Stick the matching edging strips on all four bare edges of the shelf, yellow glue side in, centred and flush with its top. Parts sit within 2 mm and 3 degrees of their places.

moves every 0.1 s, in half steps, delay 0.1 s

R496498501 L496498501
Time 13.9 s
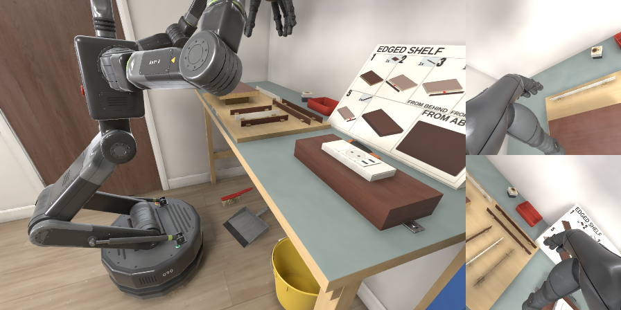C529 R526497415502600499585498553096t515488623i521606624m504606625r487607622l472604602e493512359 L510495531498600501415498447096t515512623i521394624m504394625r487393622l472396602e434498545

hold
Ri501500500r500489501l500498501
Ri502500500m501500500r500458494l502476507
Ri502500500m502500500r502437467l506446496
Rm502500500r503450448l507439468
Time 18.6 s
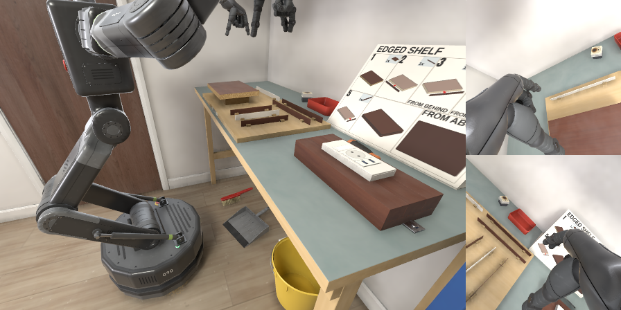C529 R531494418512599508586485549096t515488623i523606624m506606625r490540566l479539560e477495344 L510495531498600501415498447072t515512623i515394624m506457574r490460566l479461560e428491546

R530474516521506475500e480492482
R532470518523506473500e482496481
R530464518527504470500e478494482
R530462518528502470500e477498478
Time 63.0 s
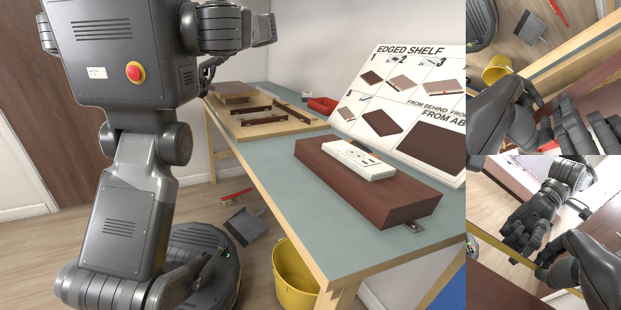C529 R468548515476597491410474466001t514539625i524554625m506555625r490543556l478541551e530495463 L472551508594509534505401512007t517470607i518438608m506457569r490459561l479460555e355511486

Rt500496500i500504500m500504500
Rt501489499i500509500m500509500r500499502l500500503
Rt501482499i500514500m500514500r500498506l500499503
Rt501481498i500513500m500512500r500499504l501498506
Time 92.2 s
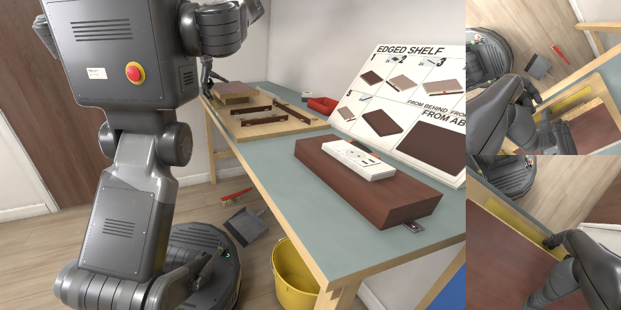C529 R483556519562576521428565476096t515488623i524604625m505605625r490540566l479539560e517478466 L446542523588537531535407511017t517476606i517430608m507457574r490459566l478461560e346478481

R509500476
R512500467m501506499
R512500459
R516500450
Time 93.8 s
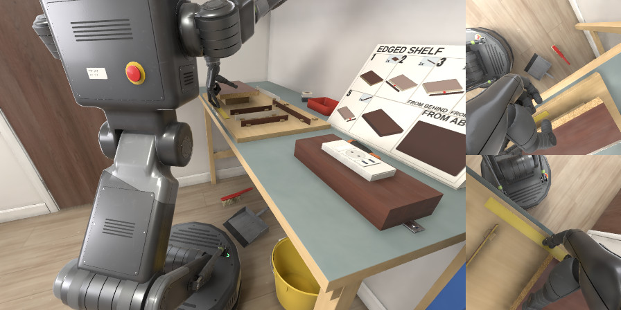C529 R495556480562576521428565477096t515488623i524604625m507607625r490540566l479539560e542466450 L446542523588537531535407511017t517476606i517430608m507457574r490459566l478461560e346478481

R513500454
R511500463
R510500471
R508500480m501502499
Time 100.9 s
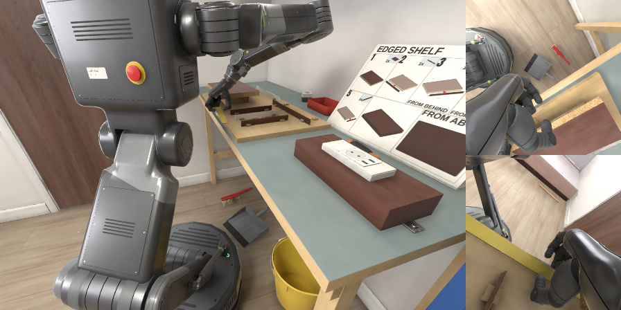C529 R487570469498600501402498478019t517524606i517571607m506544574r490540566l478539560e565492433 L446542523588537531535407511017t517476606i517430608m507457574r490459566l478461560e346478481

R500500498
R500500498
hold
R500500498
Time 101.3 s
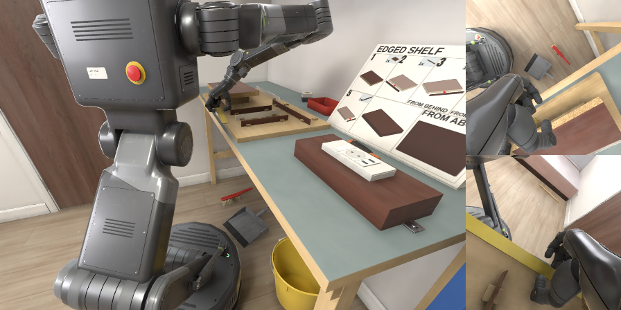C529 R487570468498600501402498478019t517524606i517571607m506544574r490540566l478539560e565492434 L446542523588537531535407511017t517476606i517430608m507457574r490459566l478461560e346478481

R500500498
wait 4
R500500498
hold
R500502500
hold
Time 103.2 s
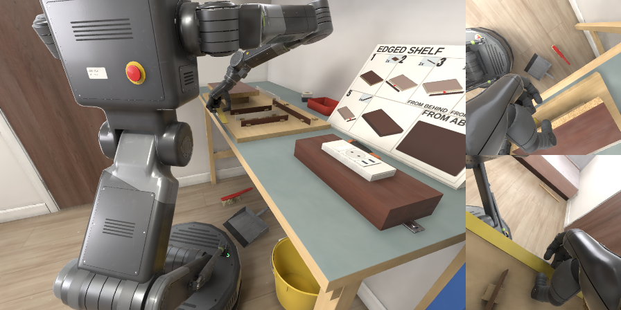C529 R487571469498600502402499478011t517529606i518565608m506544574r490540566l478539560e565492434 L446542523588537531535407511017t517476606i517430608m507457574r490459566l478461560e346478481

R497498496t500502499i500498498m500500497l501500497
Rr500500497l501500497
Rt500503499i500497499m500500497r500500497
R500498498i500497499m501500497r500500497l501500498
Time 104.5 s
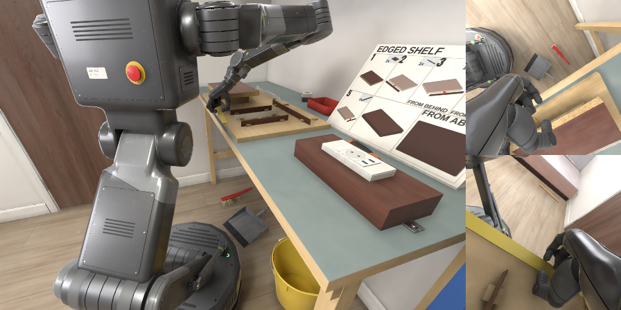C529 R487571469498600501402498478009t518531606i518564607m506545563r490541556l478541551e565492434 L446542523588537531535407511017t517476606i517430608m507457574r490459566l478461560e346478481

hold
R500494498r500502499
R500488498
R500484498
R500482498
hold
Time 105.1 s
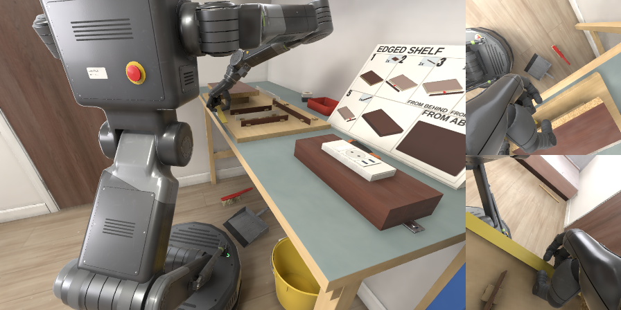C529 R487569469498600501402498478009t518531606i518564607m506545563r490543556l478541551e565492433 L446542523588537531535407511017t517476606i517430608m507457574r490459566l478461560e346478481

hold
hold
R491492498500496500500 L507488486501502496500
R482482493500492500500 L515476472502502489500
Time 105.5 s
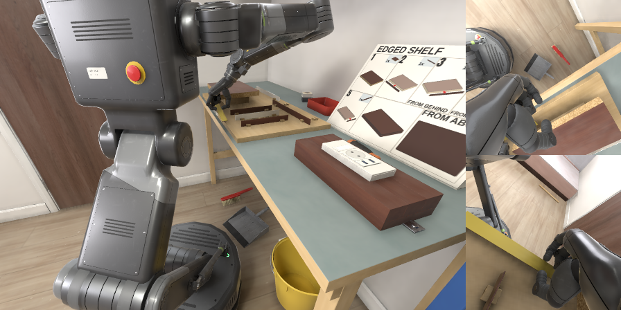C529 R487568468498600501403498477009t518531606i518564607m506545563r490543556l478541551e565491433 L446542523588536531534407511017t517476606i517430608m507457574r490459566l478461560e346478481

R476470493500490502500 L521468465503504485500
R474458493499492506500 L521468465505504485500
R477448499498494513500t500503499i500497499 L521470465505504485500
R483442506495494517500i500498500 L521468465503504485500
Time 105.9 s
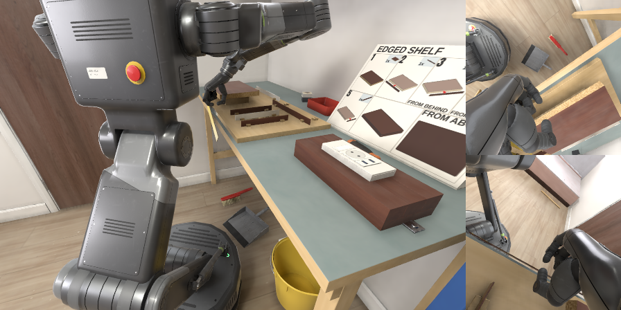C529 R482561468494600501404495472003t518535605i518560606m506545563r490543556l478541551e564489435 L451536516592526530525404507017t517476606i517430608m507457574r490459566l478461560e344478480

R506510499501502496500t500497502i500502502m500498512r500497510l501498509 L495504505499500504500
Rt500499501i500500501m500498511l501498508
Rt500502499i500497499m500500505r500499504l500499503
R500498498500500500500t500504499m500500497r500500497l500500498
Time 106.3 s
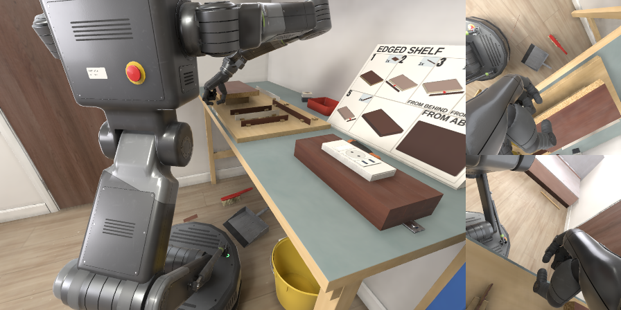C529 R483562468496600501404496473001t518535605i518559607m507543572r490540564l479539558e564489435 L450537517591528529527404508017t517476606i517430608m507457574r490459566l478461560e345478480

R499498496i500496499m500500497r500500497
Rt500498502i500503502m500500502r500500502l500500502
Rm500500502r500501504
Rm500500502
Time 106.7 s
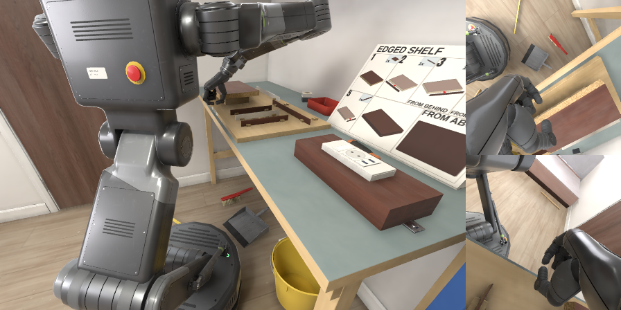C529 R483562468496600501404496473000t518536606i519558607m507543571r490540563l478539557e564490435 L450536517591528530527404508017t517476606i517430608m507457574r490459566l478461560e345478480

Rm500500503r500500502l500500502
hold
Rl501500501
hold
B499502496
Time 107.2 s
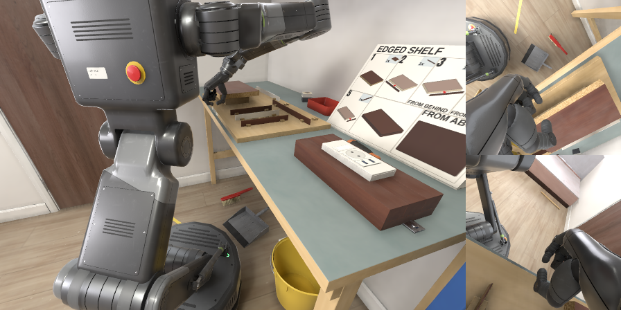C529 R483562468496600501404496473003t518534606i519560608m507543574r490540566l479539560e564490435 L450536517591528530527404508017t517476606i517430608m507457574r490459566l478461560e345478480

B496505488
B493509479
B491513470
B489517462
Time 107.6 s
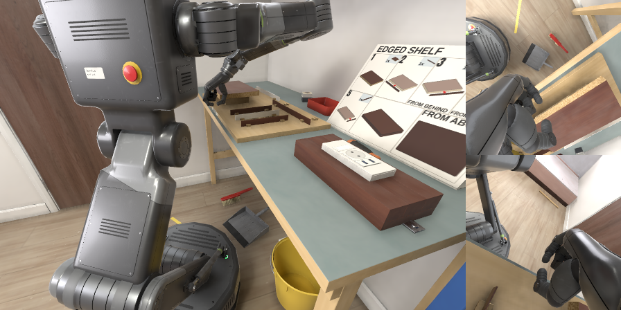C529 R484563465496600501403496476003t518534607i519560608m507543574r490540566l479539560e563490429 L452537516592529526528404507017t517476606i517430608m507457574r490459566l478461560e345478482

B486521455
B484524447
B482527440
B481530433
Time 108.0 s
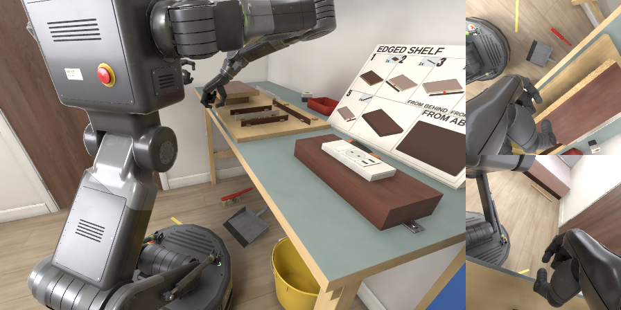C529 R482562454496600502401496491003t518534607i519560608m507543574r490540566l479539560e554490403 L459536509595528512528404503017t517476606i517430608m507457574r490459566l478461560e349478493

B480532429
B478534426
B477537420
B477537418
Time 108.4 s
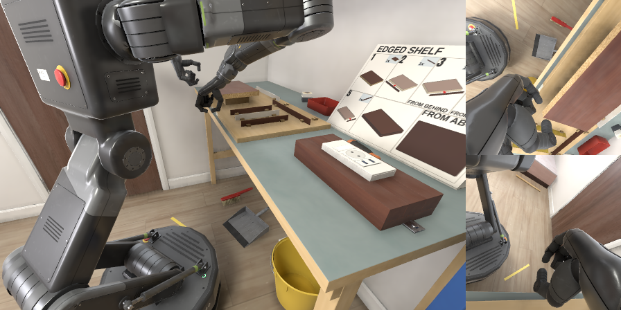C529 R478563439496600503401496512003t518534607i519560608m507543574r490540566l479539560e537490373 L467537497595529492528404497017t517476606i517430608m507457574r490459566l478461560e356478505

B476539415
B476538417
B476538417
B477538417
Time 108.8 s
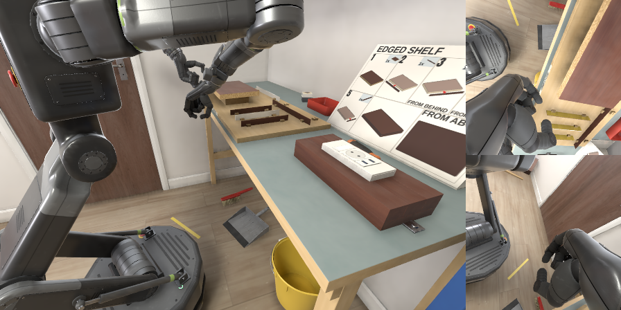C529 R469562422497600503407496536003t518534607i519560608m507543574r490540566l479539560e510490344 L473536481591528468526404490017t517476606i517430608m507457574r490459566l478461560e368478517

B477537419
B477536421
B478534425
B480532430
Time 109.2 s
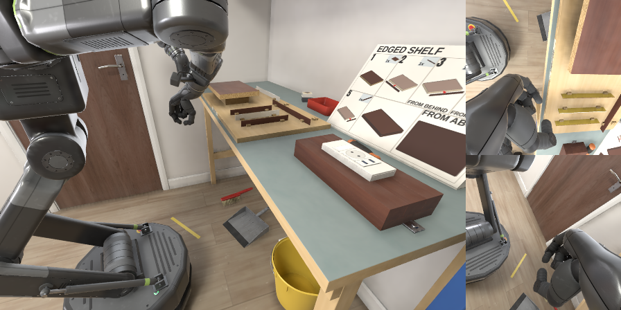C529 R457562409498600504418496557003t518534607i519560608m507543574r490540566l479539560e479490324 L475536466581528448523404484017t517476606i517430608m507457574r490459566l478461560e381478525

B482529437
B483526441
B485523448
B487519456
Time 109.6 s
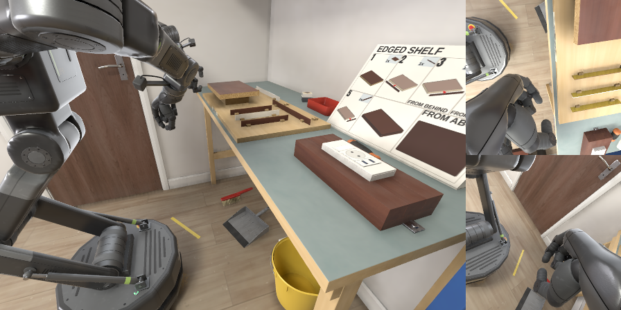C529 R446562401499600504430496571003t518534607i519560608m507543574r490540566l479539560e453490314 L474536454570528434520404480017t517476606i517430608m507457574r490459566l478461560e392478529

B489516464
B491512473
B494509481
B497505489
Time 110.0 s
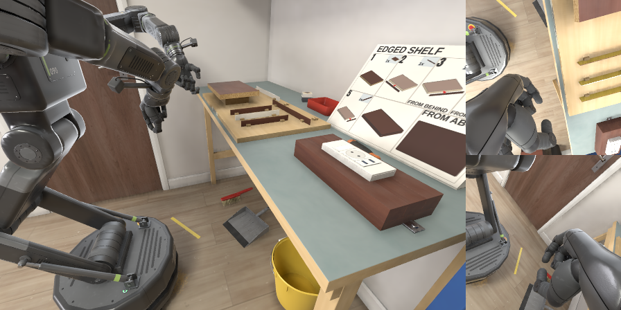C529 R440562398499600504437496578003t518534607i519560608m507543574r490540566l479539560e440490310 L473536448563528427518404478017t517476606i517430608m507457574r490459566l478461560e398478530

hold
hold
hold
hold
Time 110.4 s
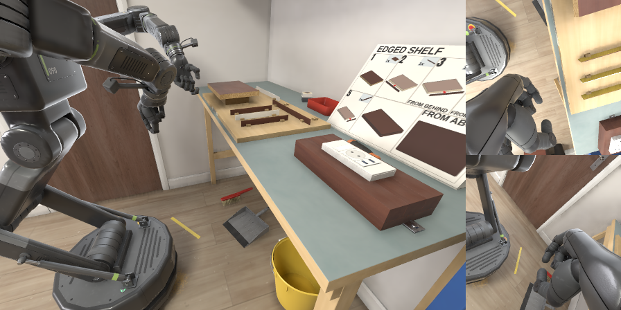C529 R439562398499600504438496579003t518534607i519560608m507543574r490540566l479539560e439490310 L473537447562528427518404478017t517476606i517430608m507457574r490459566l478461560e398478530

hold
R510514498505482485500t500497500i499503500 L493550507489476517500i500499500
R521530494510462471500t499491501i498508500 L488602513478452533500
R529542492515450462500t499487500i498513499 L483640516474436544500
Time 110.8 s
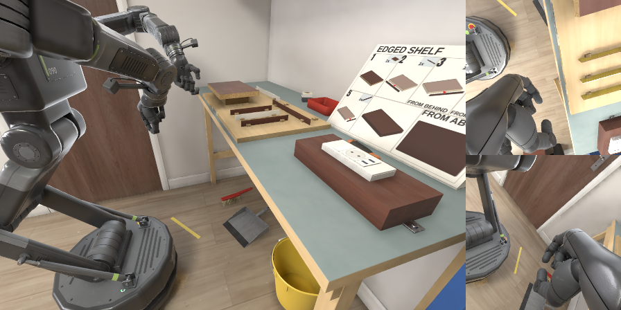C529 R441564397504600506433498574005t518533606i518562608m507543574r490540566l479539560e439491310 L472542448566529431525405484018t517476606i517430608m507457574r490459566l478461560e400482530

R529542494515448462500t498487500i498512500 L479640519475434546500e521564494
R529542494515448462500t499492500i499508500 L468636521478436543500e517564492
R527542492512446461500 L456634523478436543500
R525542493513446463500t500499500 L448630525482436540500
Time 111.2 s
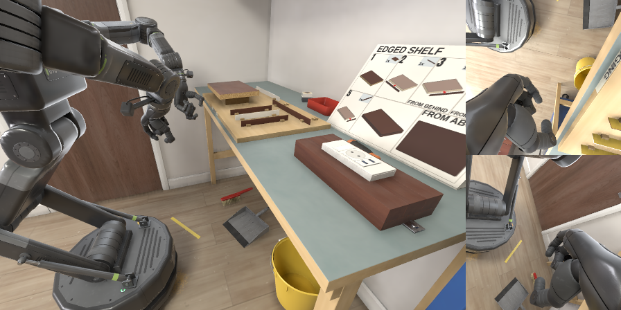C529 R448573397524595522413511547026t516519607i516575608m507543574r490540566l479539560e440496311 L468570453580542458552416516018t517476606i517430608m507457574r490459566l478461560e403495529

R527538492511448463500 L444624524484436540500
R525540493511446465500 L435620523486438540500
R523540493509446465500 L427614523487438537500
R519538494507444466500 L421608524489438537500
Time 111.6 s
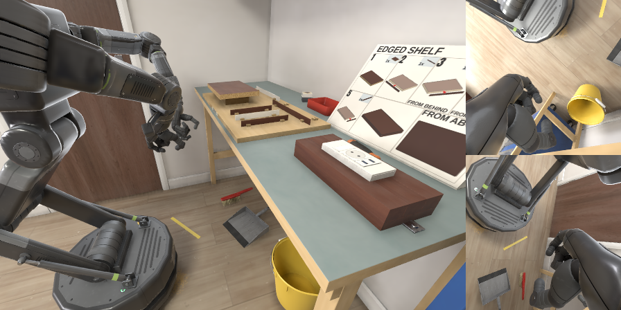C529 R453580396534586537406529520026t516518607i516576608m507543574r490540566l479539560e440499311 L458593457580558483559433545018t517476606i517430608m507457574r490459566l478461560e402507529

R517536494507444466500 L422600526491436535500
R515536493505444466500e503510505 L434590526492434530500
R514538491505444466500 L450586525491430526500
R513536491503442467500 L475576528491424518500
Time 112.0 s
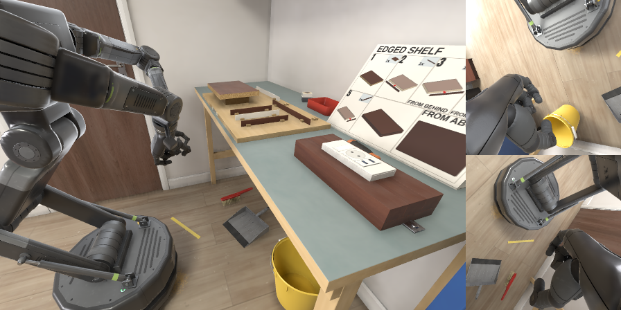C529 R457588396534575557416551484026t516518607i516576608m507543574r490540566l479539560e440503311 L441616464563576513544451575018t517476606i517430608m507457574r490459566l478461560e394525529

R510536490502442469500 L499566533492418512500
R507538486500442469500 L519560535491412506500
R505538485500442471500 L532558534490410502500
R505538483498442472500 L532558534488408500500
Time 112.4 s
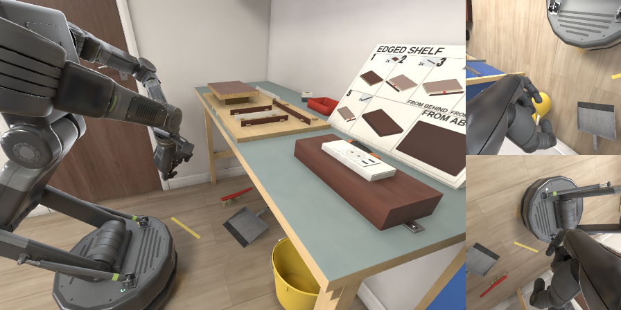C529 R459595394524567570440567456026t516518607i516576608m507543574r490540566l479539560e439506311 L440629470542582538501458591018t517476606i517430608m507457574r490459566l478461560e387537527

R503540483497440474500 L526556536487408498500
R498540482495440475500e504506507 L520558539485408497500
R495540476495440475500e504504507 L514560538484410493500
R492540473493440477500 L506562540482410491500
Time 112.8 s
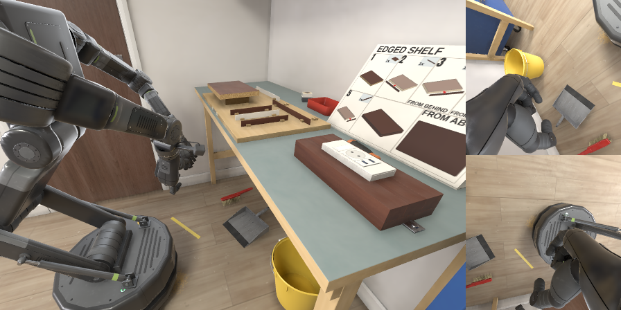C529 R459603391506566575475574437026t516518607i516576608m507543574r490540566l479539560e440508312 L444641477515586548447466578018t517476606i517430608m507457574r490459566l478461560e380549521

R490540471491440477500 L497564537482410491500e455556462
R488542470490438480500e493522497 L492566538480410490500
R487542468488438480500e493524497 L486566540481410488500
R487542466486438482500e489528494 L472568543481410488500
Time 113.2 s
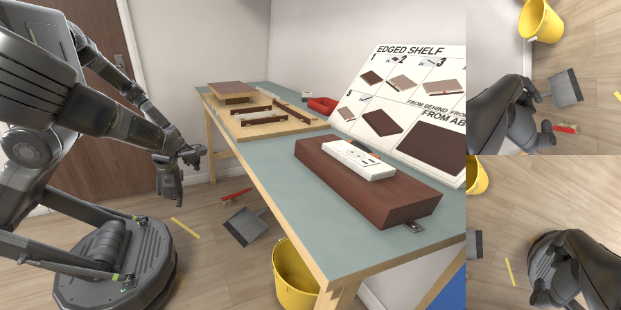C529 R457611386486570570513571431026t516518607i516576608m507543574r490540566l479539560e439511312 L443654483493592539410477537018t517476606i517430608m507457574r490459566l478461560e371560513

R485542464486438482500e491526496 L460570543481410486500
R484542462485440485500e491522496 L446572546480410484500
R486542460485440487500e491524496 L436574544482412481500
R485540456483438489500e491520498 L423572544482412481500
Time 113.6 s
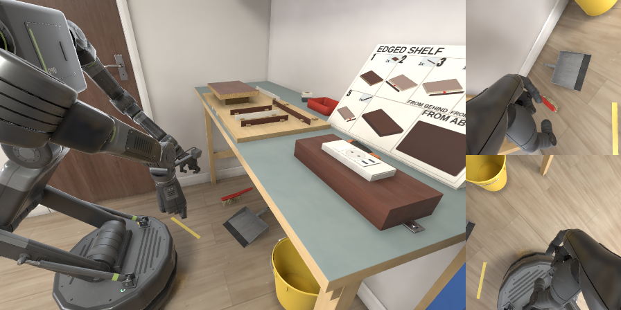C529 R453620379468578553548562437026t516518607i516576608m507543574r490540566l479539560e437516312 L435668491483597519403487481018t517476606i517430608m507457574r490459566l478461560e360569502

R482540451482438490500e489522494 L411570545484412481500
R479540449480438490500e489520494 L398568541484414481500
R478538451480442492500e489522494 L395566536486420482500
R487524468487462495500e491514496 L427542521491448487500
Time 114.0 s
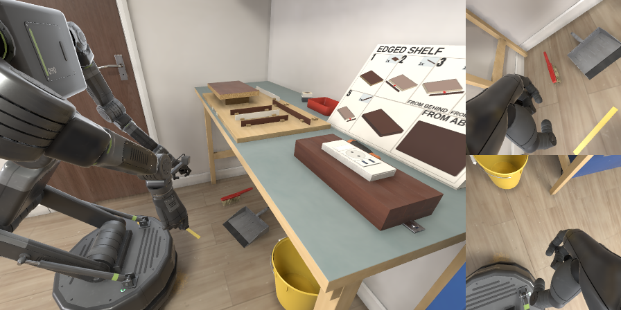C529 R450627370458585531572552454026t516518607i516576608m507543574r490540566l479539560e436519311 L420680498489599501423492436018t517476606i517430608m507457574r490459566l478461560e352573494

L467518509
hold
hold
L504498499500500500500
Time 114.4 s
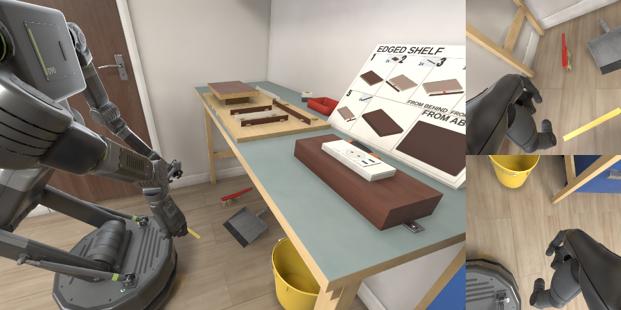C529 R448631365456588518580548464026t516518607i516576608m507543574r490540566l479539560e434521310 L411686501495600496439493421018t517476606i517430608m507457574r490459566l478461560e348574489

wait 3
R500500502
L500500500
hold
hold
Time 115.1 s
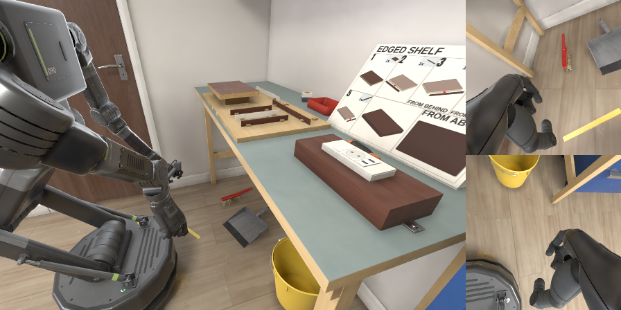C529 R448631365456588519580548464026t516518607i516576608m507543574r490540566l479539560e435521310 L412686501495600496439493421018t517476606i517430608m507457574r490459566l478461560e349574489

hold
Rt500499501i500501502
Rt501495508i500507510m499501511
Rt503485515i501518516m498510532
Rt498476515i505525513m499538547
Rt499476508i507519506m501559537
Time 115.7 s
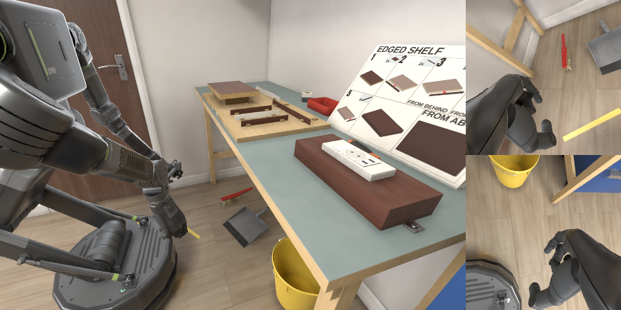C529 R448631365456588519580548464057t518503622i517596624m505554609r490540566l479539560e435521310 L412686501495600496439493421018t517476606i517430608m507457574r490459566l478461560e349574489

Rt498486501i506507501m502544518
Rt499494498i503503499m501526501
Rt499498499m500511499
hold
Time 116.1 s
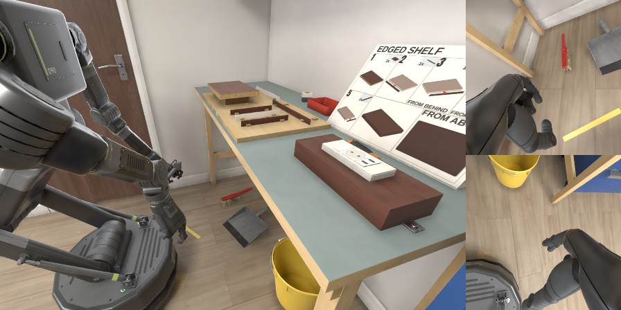C529 R448631365456588519580548464096t515489623i523602625m506603625r490540566l479539560e435521310 L412686501495600496439493421018t517476606i517430608m507457574r490459566l478461560e349574489

Rt500499500 L500500500
R498506500e497510496 L500508500e500510492
R498514502e494526491 L498520500e499520486
R498526500e492540489 L496530501e497532484
